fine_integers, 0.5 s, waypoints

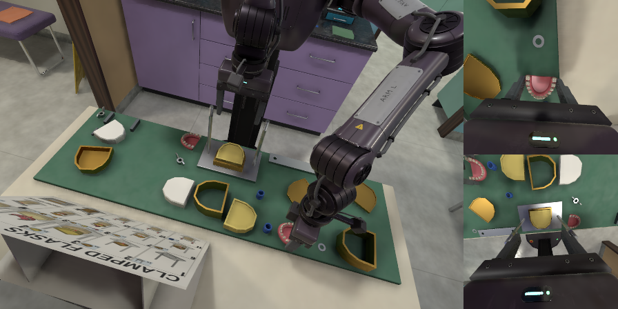R 422 3 1073, 1 0 -100, 0 -100 0, 85. L 598 217 889, 0 0 -100, 98 -22 0, 63. Base. Camera 873 47 1466, -63 -6 -77, -24 96 12
42241,276,107281,-31385,36,-80,8473,59844,21661,88905,-24542,-19599,41,6339,0,0,0

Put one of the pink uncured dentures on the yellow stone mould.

42645,-8804,112795,-30683,6674,-31,9084,58504,19775,95601,-25753,-18028,44,4900,-14,-1,-1
